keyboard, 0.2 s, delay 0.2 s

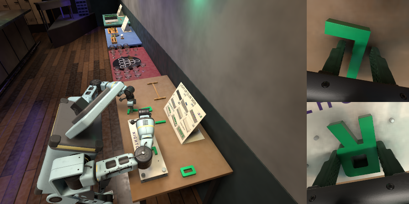R -77 958 822, 0 100 0, -26 0 97, 57. L -216 1003 1155, 0 100 0, 0 0 100, 40. Base. Camera 1018, -1 62 78, 100 2 0

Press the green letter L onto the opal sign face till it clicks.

R> z23 L> x40
